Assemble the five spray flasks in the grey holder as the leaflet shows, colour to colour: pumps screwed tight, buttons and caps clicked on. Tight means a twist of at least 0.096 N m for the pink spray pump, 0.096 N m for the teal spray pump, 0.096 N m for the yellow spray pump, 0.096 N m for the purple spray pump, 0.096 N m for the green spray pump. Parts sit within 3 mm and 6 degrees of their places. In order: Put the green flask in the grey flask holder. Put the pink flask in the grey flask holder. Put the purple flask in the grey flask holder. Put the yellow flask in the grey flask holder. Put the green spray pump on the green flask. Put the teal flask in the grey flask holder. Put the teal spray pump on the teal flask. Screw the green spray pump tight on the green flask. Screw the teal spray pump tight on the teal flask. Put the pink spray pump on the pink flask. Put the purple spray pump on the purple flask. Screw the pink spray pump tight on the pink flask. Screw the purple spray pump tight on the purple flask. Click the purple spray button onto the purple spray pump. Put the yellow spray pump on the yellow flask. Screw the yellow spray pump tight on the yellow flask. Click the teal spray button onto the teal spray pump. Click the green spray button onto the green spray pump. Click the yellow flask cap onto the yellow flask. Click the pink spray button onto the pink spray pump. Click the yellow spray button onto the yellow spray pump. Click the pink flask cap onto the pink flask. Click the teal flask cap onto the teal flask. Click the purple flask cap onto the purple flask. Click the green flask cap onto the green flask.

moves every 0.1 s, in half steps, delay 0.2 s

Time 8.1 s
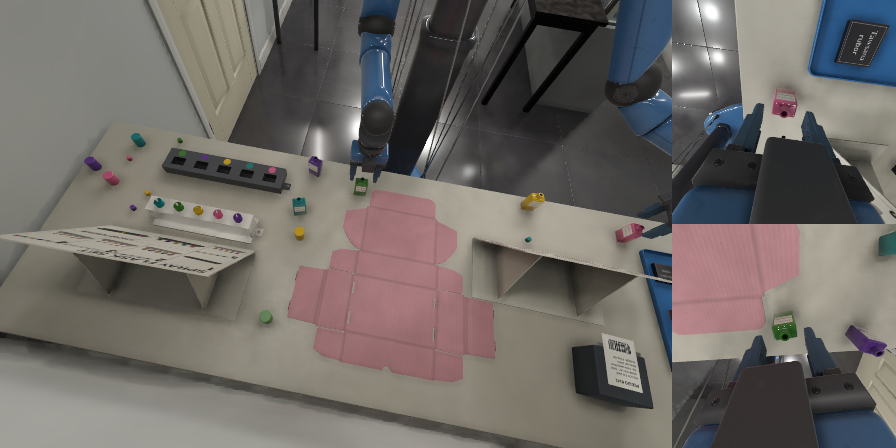C564 R530690378500600501400500509056e534626457 L732690342500600500476500403056e676612394

R499528503 L501524502
R499514503 L501510502
hold
L498500501
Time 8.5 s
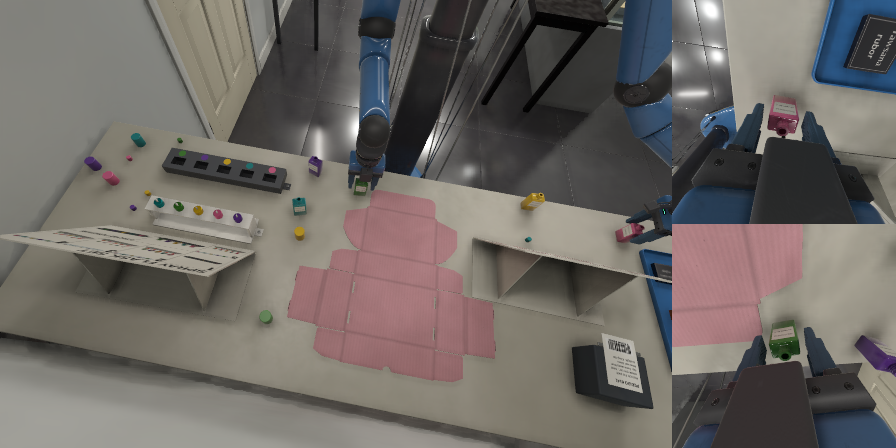C564 R530698377500600501400500509056e534626456 L733698342500600500476500403056e678610392

hold
R500498500500500500472 L500500500500500500472
hold
hold
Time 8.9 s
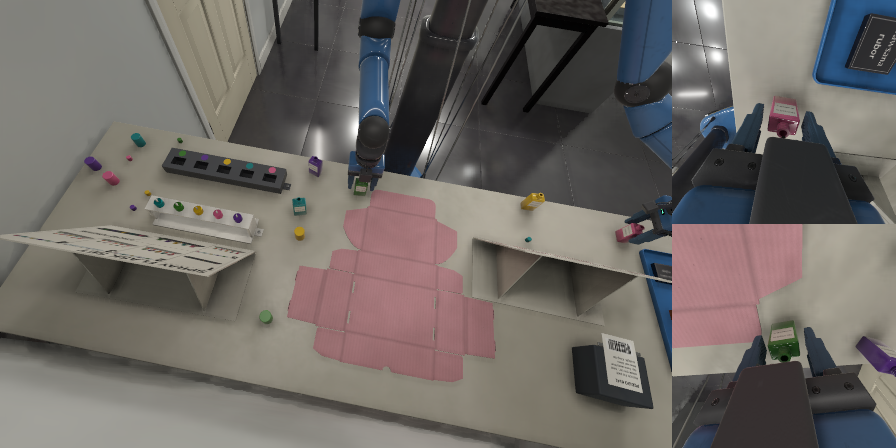C564 R530698377500600500400500509056e534626456 L732698342500600500476500403056e678610392

hold
hold
hold
R500498500 L500496500
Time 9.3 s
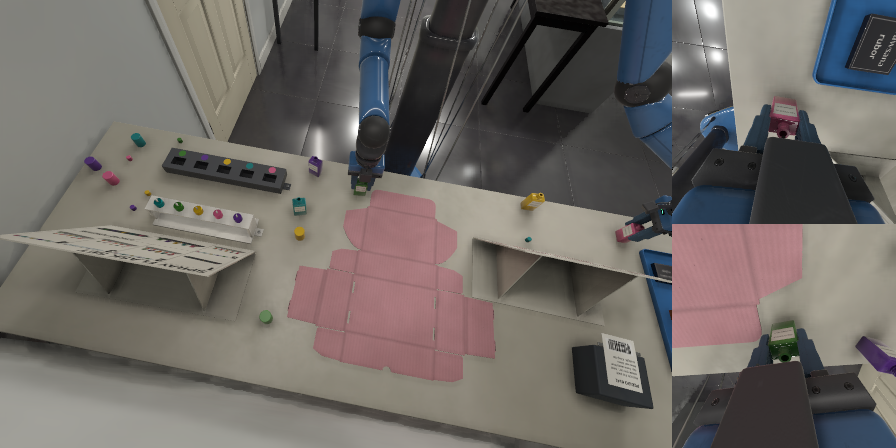C564 R530698377500600500400500509037e534626456 L733698342500600500476500403037e678610392

R500482500 L500480500
R500462500 L500462500
R500454500 L500454500
R501456502 L500458500
R500474500 L500474500500500500500
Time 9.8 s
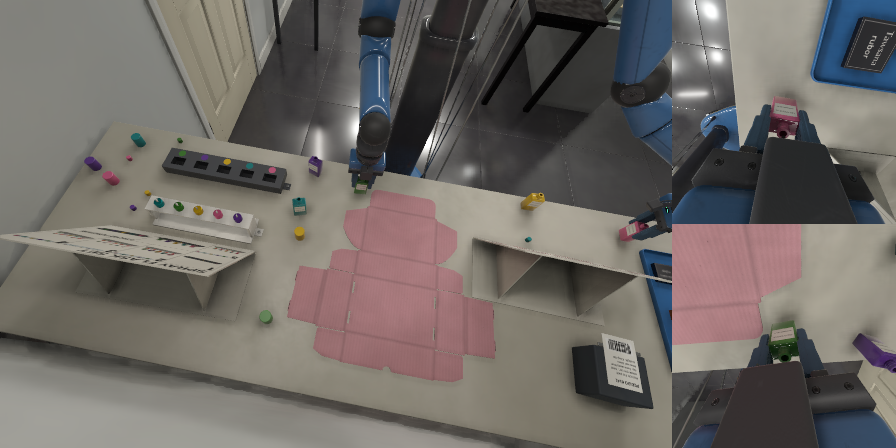C564 R530693377500600500400500509037e534626457 L733692342500600500476500403037e676612394

R500492500 L500490500
hold
hold
R488482502 L480500503500506500500
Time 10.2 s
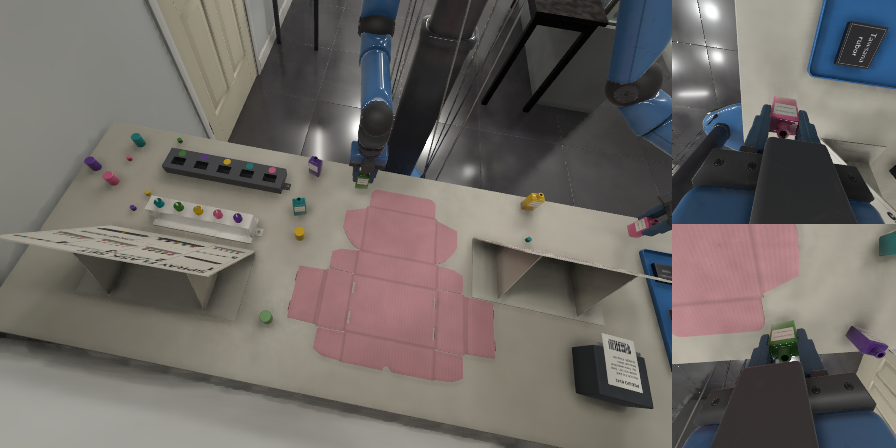C564 R530688378500600501400500509037e534626457 L733688342500600500476500403037e675613395

R472466506 L455498506500514500500
R442464511 L424498508500522500500
R410470517 L398498509500530500500
R390480521 L381500514500534500500
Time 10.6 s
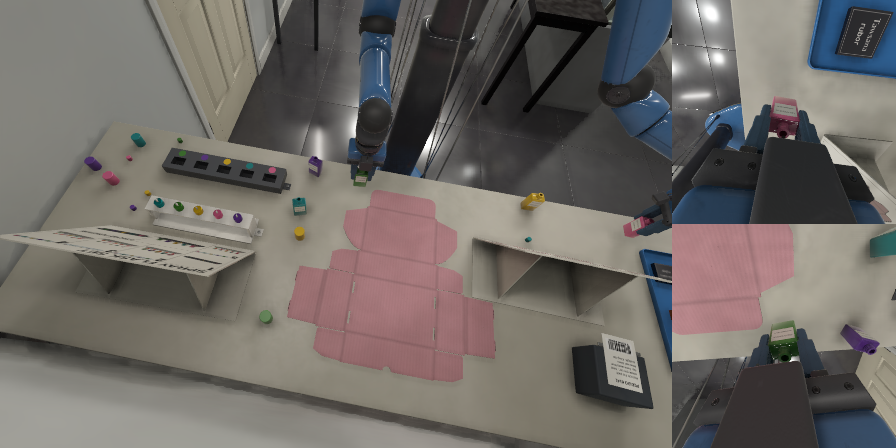C564 R526684378500600500400500509037e535626458 L726688343500600500469500405037e668617399

R382486522 L373500515500538500500
R380488523 L370500513501538502500
R382490522 L372500513501538502500
R389494519 L372500513501540502500
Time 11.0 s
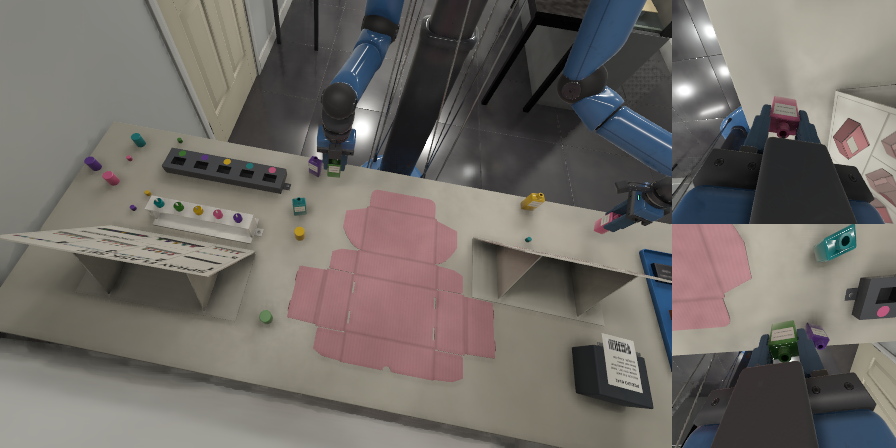C564 R502679383501600500400501509037e537626453 L700688346501600500445500416037e650624412

R402500518 L370500513501540502500
R430508514 L370500513501538502500
R459514509 L370500513499538503500
R480510503 L370500513499540503500
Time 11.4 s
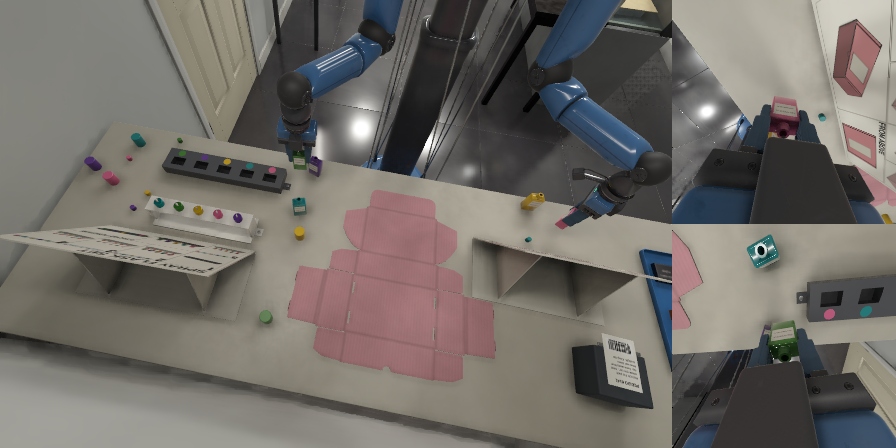C564 R482679387501600500400501509037e533626447 L675688349501600500425501433037e642626421

L372502513501540502500
L371502511501538502500
L369500512499538503500
L369500512499538503500
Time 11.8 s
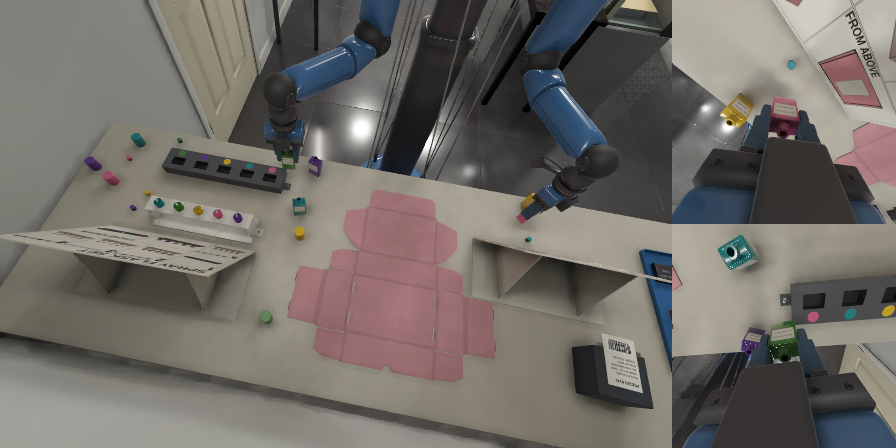C564 R476681388500600500400500509037e531626445 L643688352501600500408501462037e640626432

L369500512501540502500
L368500512501540502500
L369500512501538502500
L381498509501534502500
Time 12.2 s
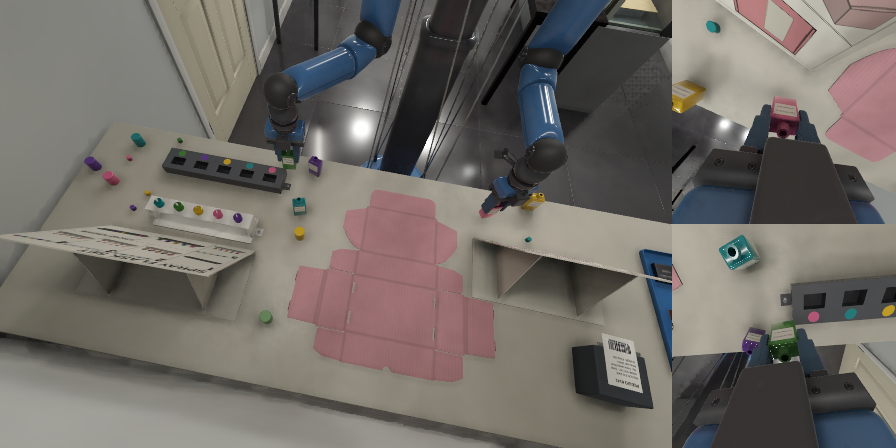C564 R476681388500600501400500509037e531626445 L615687355501600500400501490037e641626430

L398498509501530502500
L427500506501522502500
L456500502501512502500
L478498500
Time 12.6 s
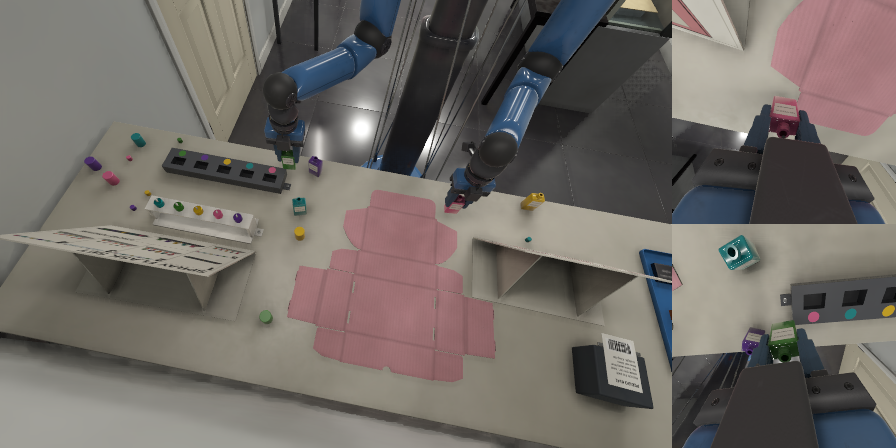C564 R476681388500600501400500509037e531626445 L591687358501600500401501515037e637626423

hold
L500500500
hold
L500500500500502500500
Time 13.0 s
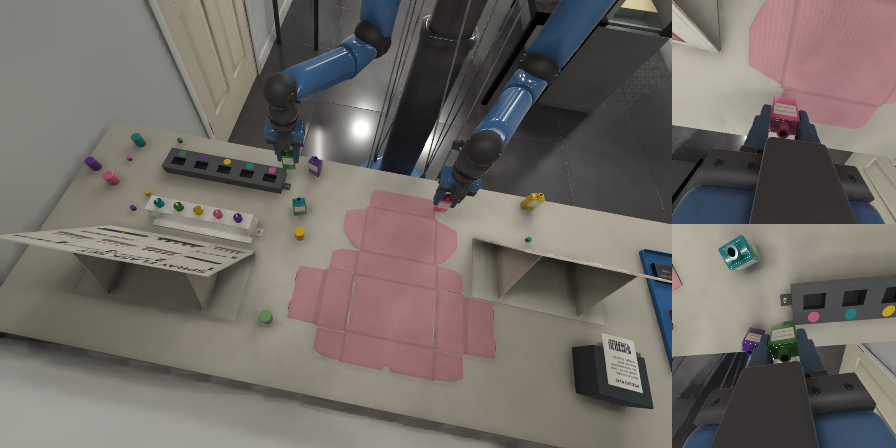C564 R476681388500600501400500509037e531626445 L587687358500600500402500518037e636626422

B500496500
B500488500
B500480500
B500472500
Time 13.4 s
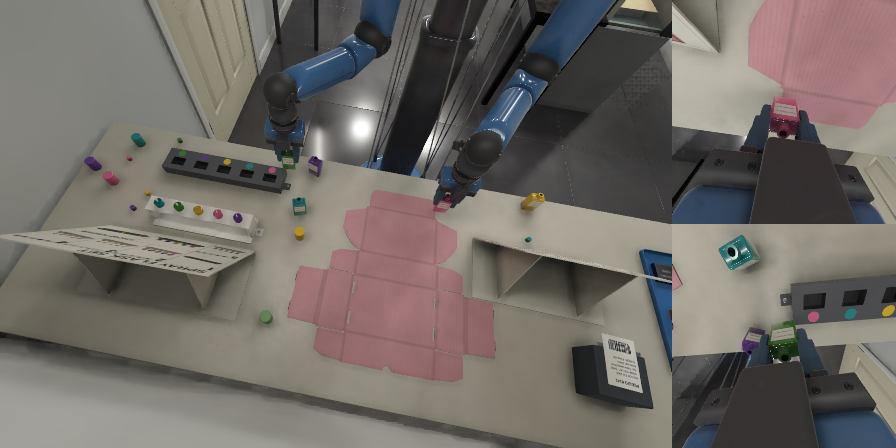C564 R475680388500600501400500509037e529626446 L586687358500600500402500519037e633626422

R493504503 B500465501
B500459501
B500454500
B500451500
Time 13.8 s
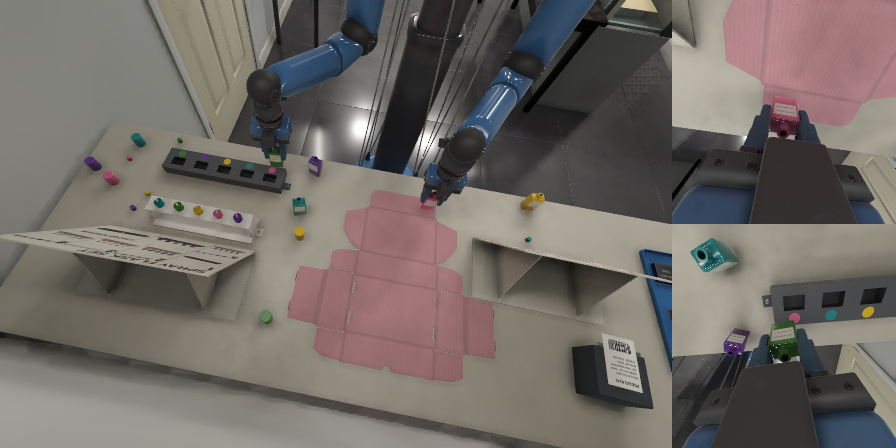C564 R462681391500600501400500508037e515626449 L573687361500600500402500519037e619626425

B500448501
B500447501
B500447501
B499448501
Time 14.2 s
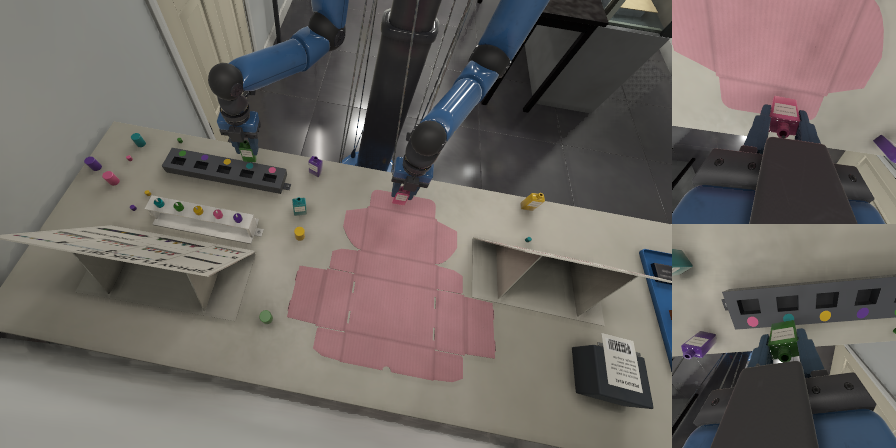C564 R440681395500600501400500508037e493626453 L552687365500600500402500519037e597626430

B499450500
B500454500
B500460501
B500466501
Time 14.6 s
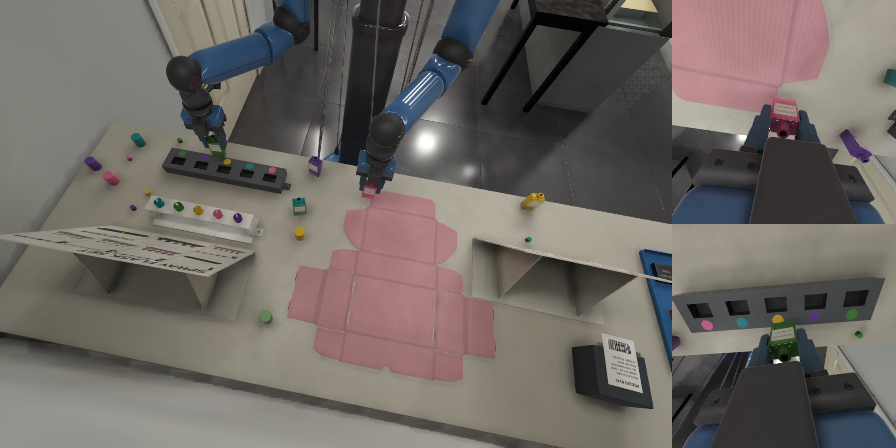C564 R418681399500600500400500508037e471626457 L529687370500600500402500519037e575626434

B500473500
B500480500
B500488500
hold
